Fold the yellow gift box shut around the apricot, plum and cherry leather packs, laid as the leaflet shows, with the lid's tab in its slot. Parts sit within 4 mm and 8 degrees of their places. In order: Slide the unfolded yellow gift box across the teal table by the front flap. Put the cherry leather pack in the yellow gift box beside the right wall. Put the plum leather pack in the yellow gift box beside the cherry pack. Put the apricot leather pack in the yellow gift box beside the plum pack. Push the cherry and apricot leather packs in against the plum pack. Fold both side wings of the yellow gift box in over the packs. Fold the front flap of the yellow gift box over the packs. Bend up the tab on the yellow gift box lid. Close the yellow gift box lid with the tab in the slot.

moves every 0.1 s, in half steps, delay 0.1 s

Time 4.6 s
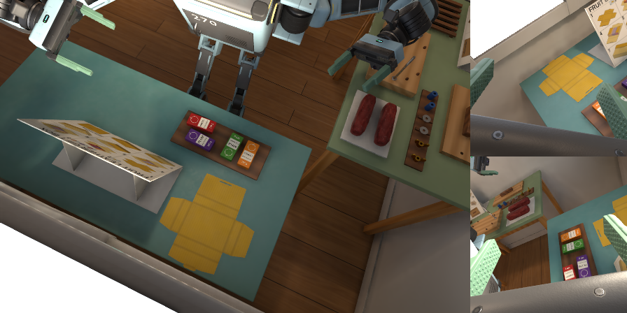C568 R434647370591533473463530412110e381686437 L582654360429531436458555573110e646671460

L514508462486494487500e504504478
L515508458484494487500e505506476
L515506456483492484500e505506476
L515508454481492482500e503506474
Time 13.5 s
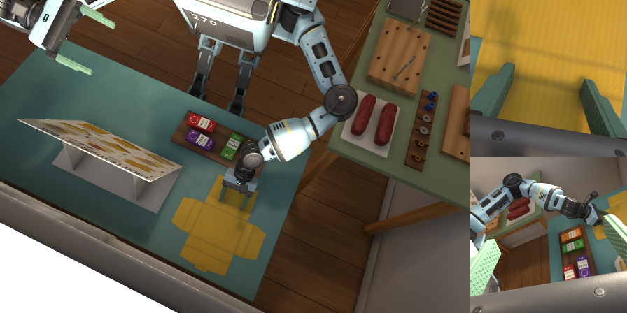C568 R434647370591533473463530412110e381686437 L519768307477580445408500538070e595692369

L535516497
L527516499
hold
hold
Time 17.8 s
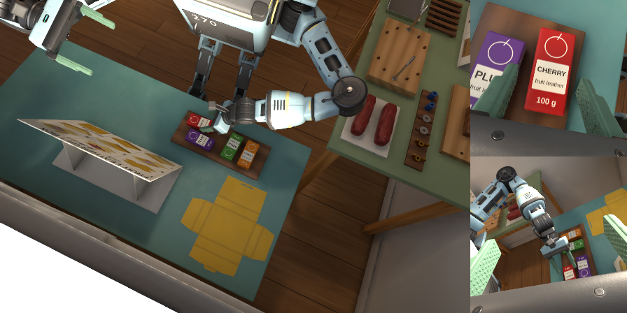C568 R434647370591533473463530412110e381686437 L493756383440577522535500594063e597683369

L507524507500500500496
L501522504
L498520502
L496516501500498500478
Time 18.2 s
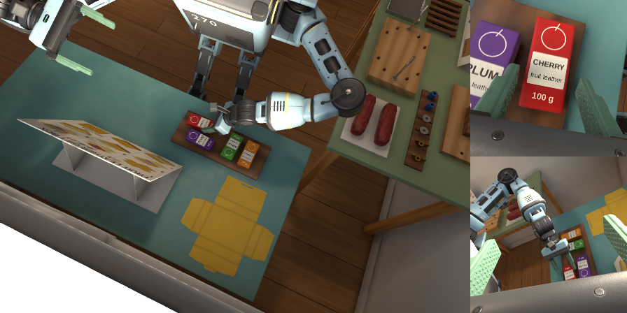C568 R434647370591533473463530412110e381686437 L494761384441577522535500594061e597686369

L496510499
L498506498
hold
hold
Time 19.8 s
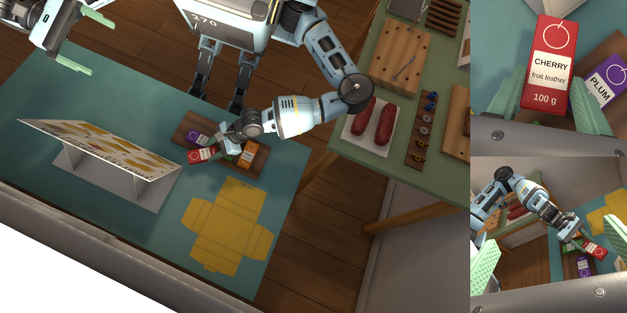C568 R434647370591533473463530412110e381686437 L496752344440577477464500593047e600682371

L513502407500446500500
L513498405500446500500
L513500407500446500500e466512487
L513500405498446500500e462510486
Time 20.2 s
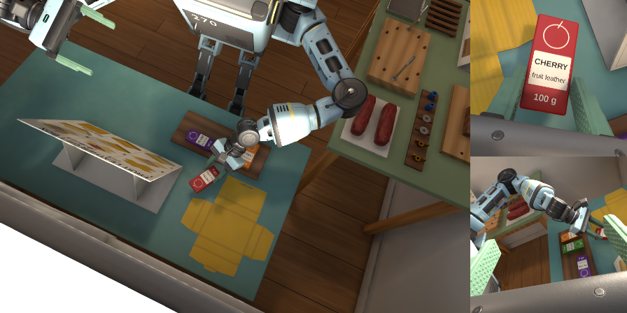C568 R434647370591533473463530412110e381686437 L499752327452577459434499575047e597685369

L513502403498448500500e454512485
L515512403500454500500e448514484
L513518405500460500500e446514485
L510522429500476500500
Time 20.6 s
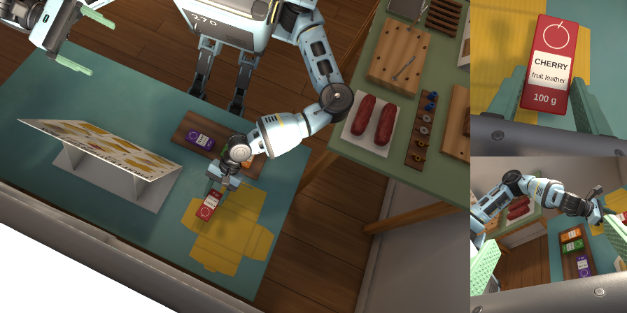C568 R434647370591533473463530412110e381686437 L502755303472577443410499543047e585688365

L505522456498490500500
L502514480
L501506494
hold
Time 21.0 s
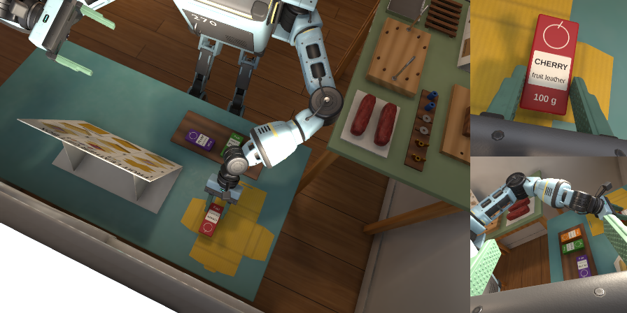C568 R434647370591533473463530412110e381686437 L503758297475577441408500539047e582691365

hold
L497514504
L496528507
L497530505
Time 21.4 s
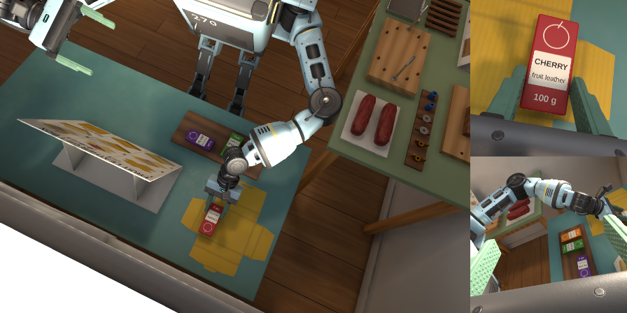C568 R434647370591533473463530412110e381686437 L503761298475577441408500539047e581692365

L498522502
L500516500
L500512500500500500514
L500506500500500500507
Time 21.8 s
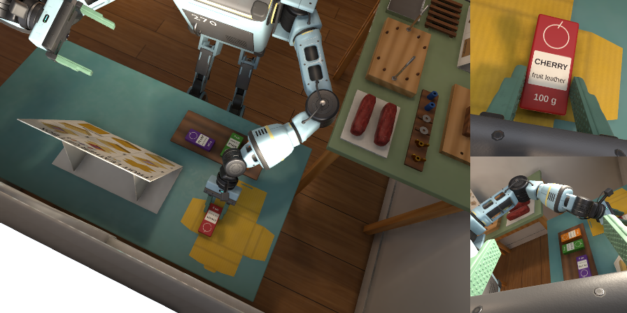C568 R434647370591533473463530412110e381686437 L503765298475577441408500539047e580694365

hold
hold
hold
hold
L502482500
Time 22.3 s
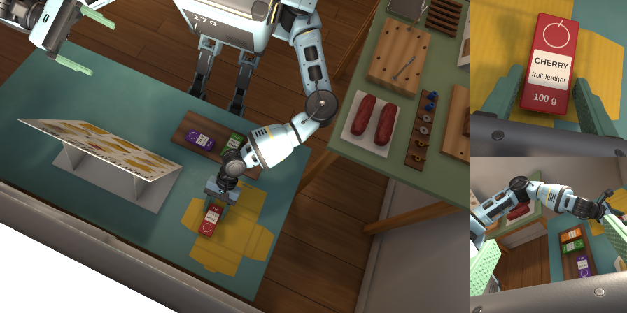C568 R434647370591533473463530412110e381686437 L502765298475577441408500539054e580695365

L499462506
L494446521500506500500e518464500
L489444543500514500505
L488458559500530500500
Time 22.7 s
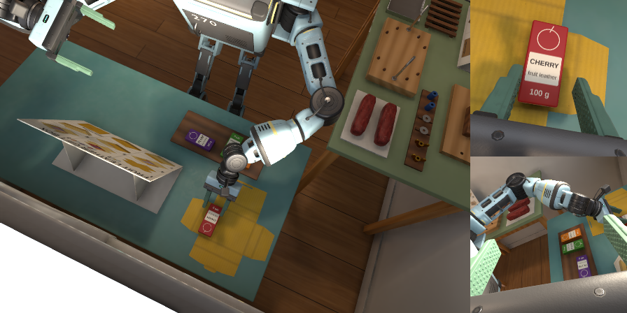C568 R434647370591533473463530412110e381686437 L501755303472577443410500544059e584689365

L486478571500544500500
L485492573500550500500
L484496570500552500500
L486498571500552500500e529478510
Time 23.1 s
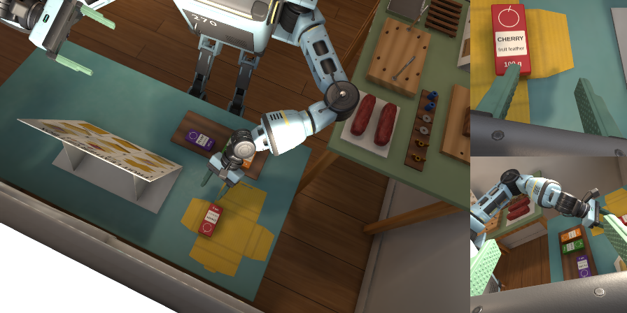C568 R434647370591533473463530412110e381686437 L498752318454577455431500572059e593686368

L488498571502552502504e525478509
L488496569502554502500
L489500567500552500500
L489498567500552500500
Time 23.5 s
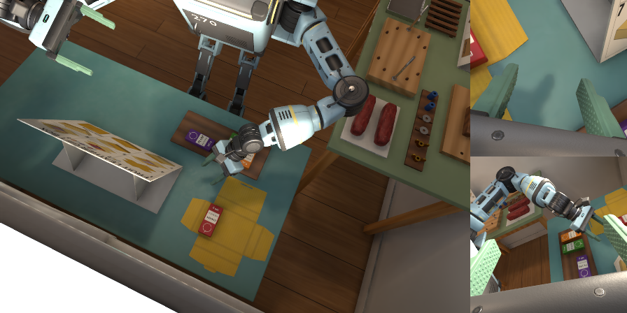C568 R434647370591533473463530412110e381686437 L496751331441576474459500591063e597683369

L490498569500552500500
L490496569500552502500
L492498572500552500500
L494498572500554500504
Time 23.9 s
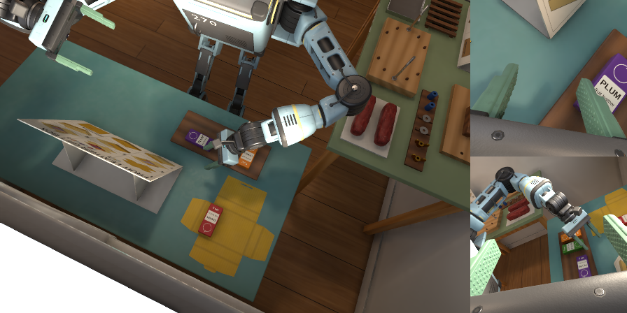C568 R434647370591533473463530412110e381686437 L494751348435576501501500600063e600684370

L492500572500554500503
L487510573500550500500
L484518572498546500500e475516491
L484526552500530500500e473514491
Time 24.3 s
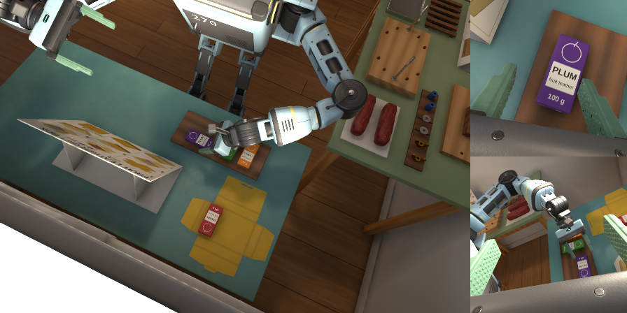C568 R434647370591533473463530412110e381686437 L491752364440576524538500593066e596688369

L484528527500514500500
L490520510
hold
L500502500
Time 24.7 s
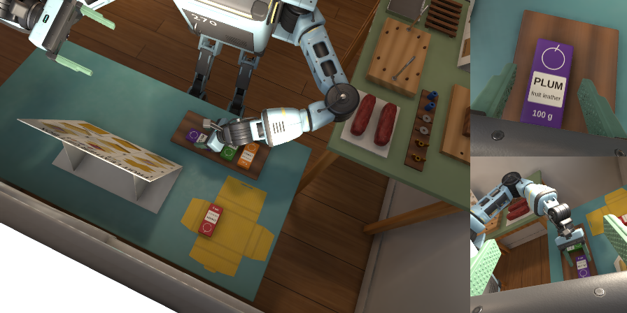C568 R434647370591533473463530412110e381686437 L489756367441576528544500590066e593690368

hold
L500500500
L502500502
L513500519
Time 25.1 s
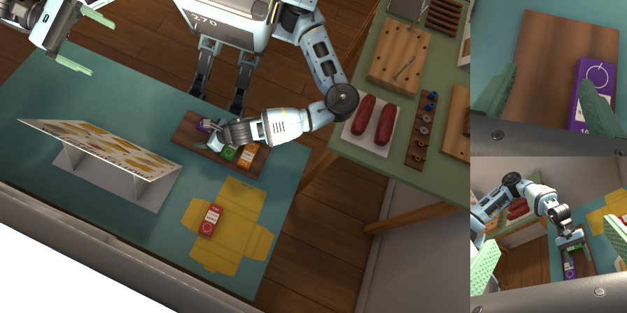C568 R434647370591533473463530412110e381686437 L489756368441576528543500590066e594690368

L525500540500502500500
L533502551
L532506553500502500500
L519516536502502500500
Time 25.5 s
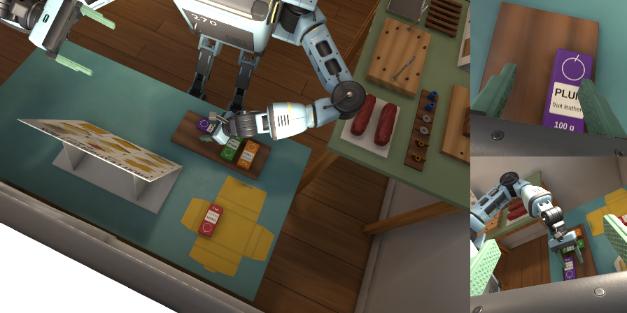C568 R434647370591533473463530412110e381686437 L495757377442576529545500590066e600690371

L503526517
L495530507e489510496
L495526503e489506496
L498514502
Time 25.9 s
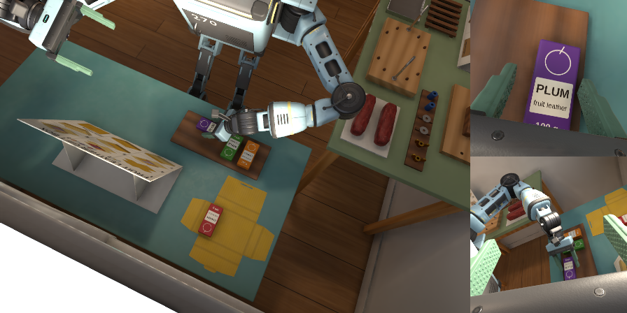C568 R434647370591533473463530412110e381686437 L495762380442576529545500589066e599692371

hold
L500500500
L500500500500500500473
hold
hold
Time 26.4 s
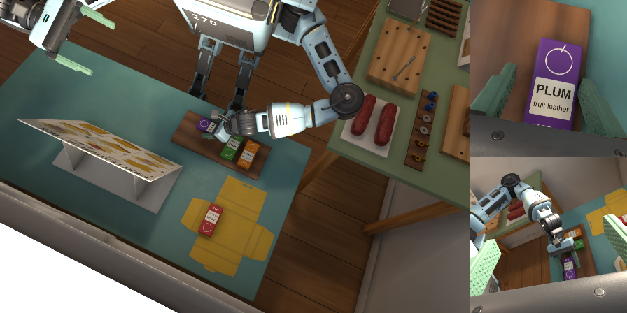C568 R434647370591533473463530412110e381686437 L495763380442576530545500589063e599692371

hold
hold
hold
L501480496
L502460488500498500500
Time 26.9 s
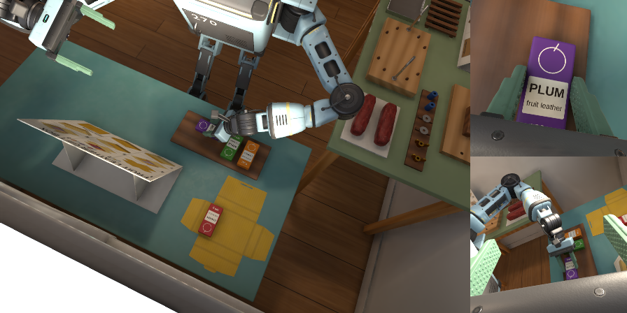C568 R434647370591533473463530412110e381686437 L495763380442576530545500589047e599692371

L505450462500486500500
L509452436500472500500
L513470417500460500500
L515490405500452500500e519480508
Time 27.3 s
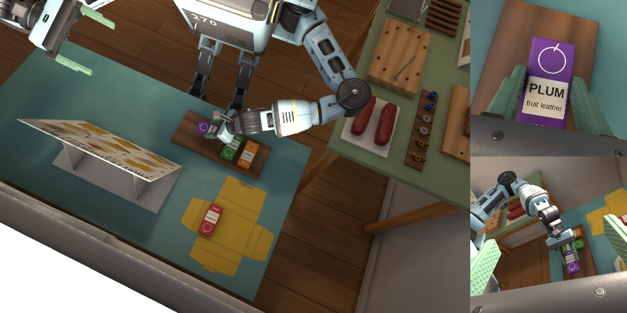C568 R434647370591533473463530412110e381686437 L497753370438576521532500595047e604687373

L517498404500448502500e515484507
L517498404500448502500e507482504
L517498405500448500500e502486500
L516500407500448500500e495490497
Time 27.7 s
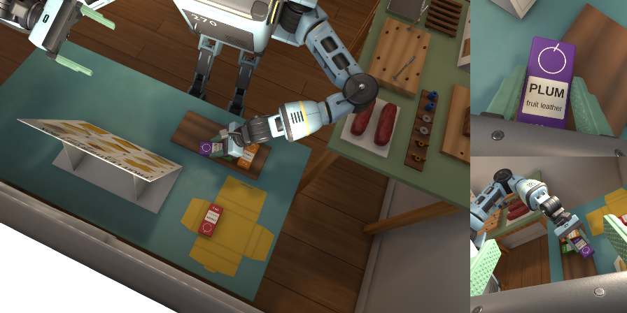C568 R434647370591533473463530412110e381686437 L500753352435576499499500600047e606684373

L518500408500448500500
L520498408500448500500
L520500408500448500500
L520500408498448500500
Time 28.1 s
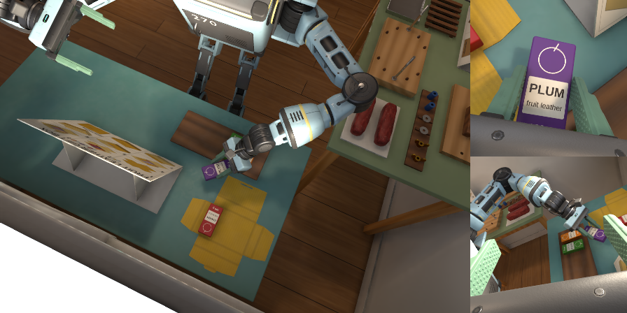C568 R434647370591533473463530412110e381686437 L504753329441576472456499590047e603684372

L522500409498448500500
L523498407500448500500e470508486
L525500405500448500500e459506482
R500500500 L524502403500448500500e456508483
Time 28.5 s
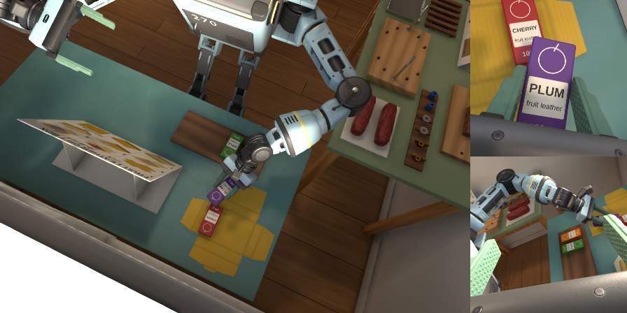C568 R434647370591533473463530412110e381686437 L509753309456576452426500567047e597686369

L523512405500454500500e449516482
L522520411500464500500e448518484
L518524432500478498500
L511522457
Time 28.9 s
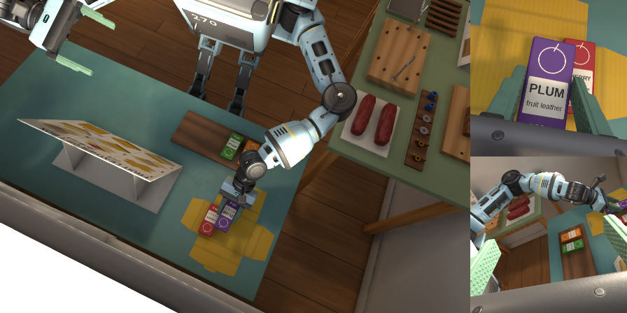C568 R434647370591533473463530412110e381686437 L514756289473576441409499541047e587689366

L504514480498498500500
L501504496
hold
hold
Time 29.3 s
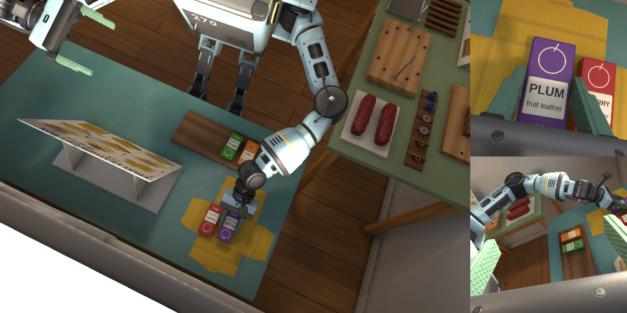C568 R434647370591533473463530412110e381686437 L515758286474576440408500539047e585690366

L498516498
L499530496500502500500
L498532498
L500524498
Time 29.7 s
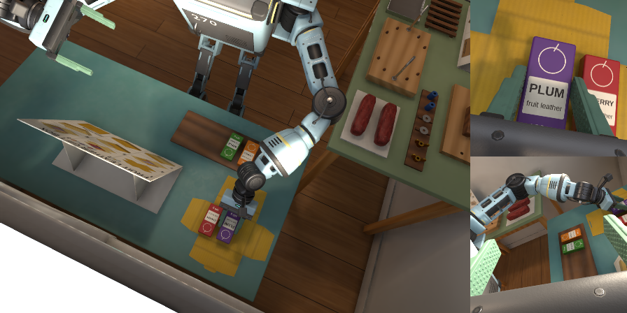C568 R434647370591533473463530412110e381686437 L515762285474576440408500540047e584693366

L498518500
L500512500500500500514
L500506500500500500507
hold
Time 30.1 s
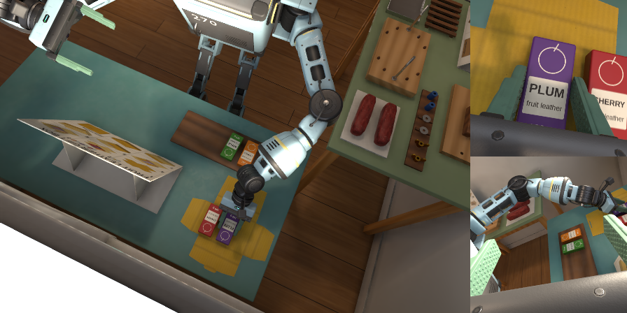C568 R434647370591533473463530412110e381686437 L515766285474576440408500540056e583695366

hold
hold
hold
L502480502
L502460509
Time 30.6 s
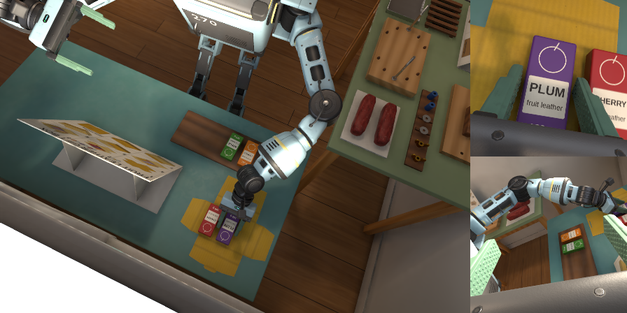C568 R434647370591533473463530412110e381686437 L515766285474576440408500540054e583695366

L509442528
L515444556502500498505e551460510
L526460585504500499500e567464520
L531482608506500499500e578480530
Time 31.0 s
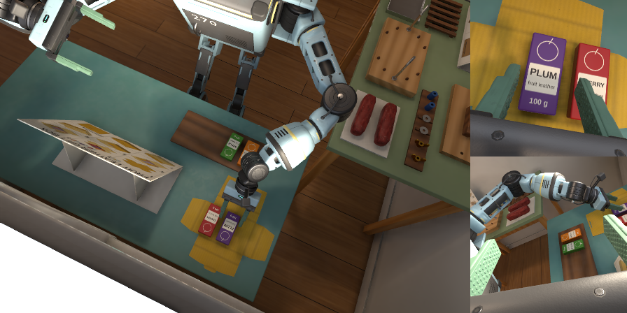C568 R434647370591533473463530412110e381686437 L517754293474576440408500540059e591689367

L535494619507502497500e578494536
L535496621507502497500e570494536
L536498624507500497500e564494537
L537498622507500497503e558496538
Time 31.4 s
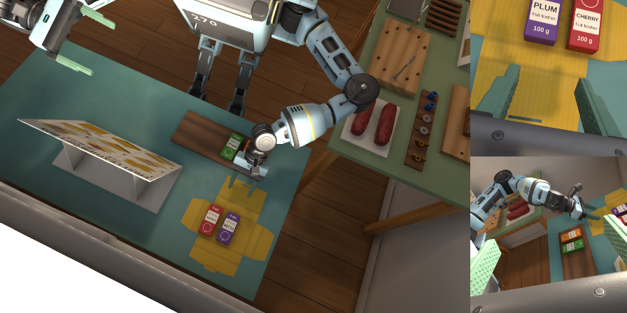C568 R434647370591533473463530412110e381686437 L526752322475579444409500541059e610686376

L535496621507502497500e553498539
L535498621507502497500e549504540
L533504613507500497500e544508537
L527512599e533506529
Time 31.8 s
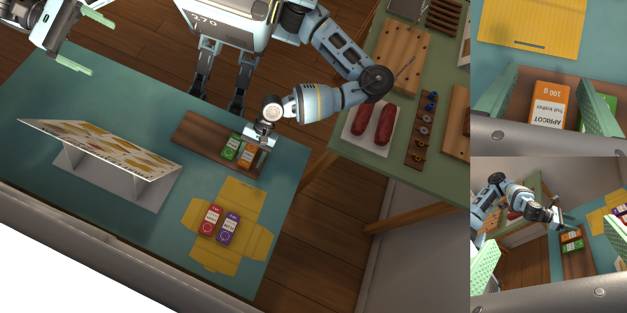C568 R434647370591533473463530412110e381686437 L533751347476581447409500541062e621686385

L515526560504500499500
L502534521504500499505
L498526502
L498510500500502500497
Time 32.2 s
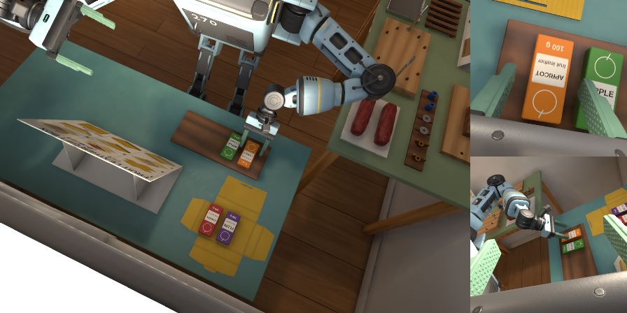C568 R434647370591533473463530412110e381686437 L535756355477583449409500541067e622688386

L500502500
L502500500500500500500
hold
hold
hold
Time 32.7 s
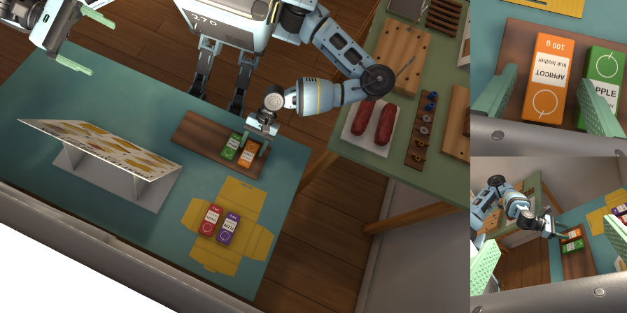C568 R434647370591533473463530412110e381686437 L535756355476582449409500542064e622688386

hold
L495510495500498500500
L492520490
L494522491
L497520493
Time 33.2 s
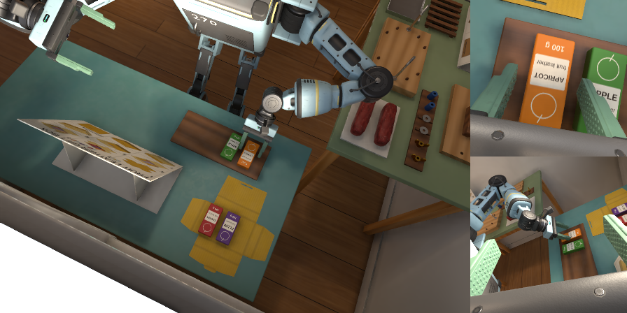C568 R434647370591533473463530412110e381686437 L534759353477582448409500541064e620690384

L499520496500498500500
L498518498500498500475
hold
L498504500
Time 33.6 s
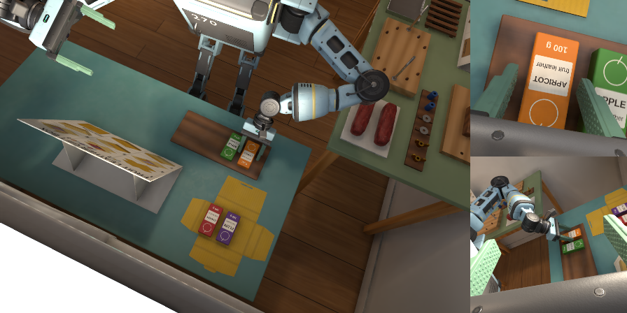C568 R434647370591533473463530412110e381686437 L534763353477583448408500540049e619691384

hold
hold
hold
L499480496500500500490
L498460487
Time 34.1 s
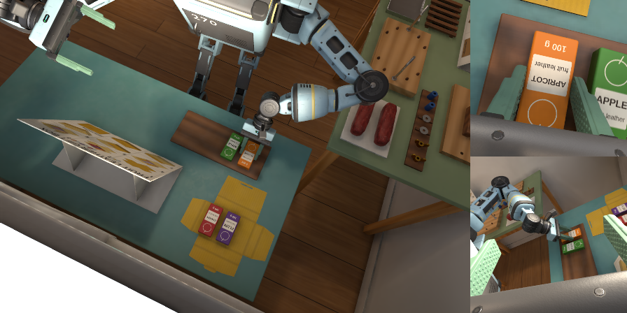C568 R434647370591533473463530412110e381686437 L534763353477583448408500540047e619691384

L497450463e502472498
L498454436e493468493
L496470409
L495488391
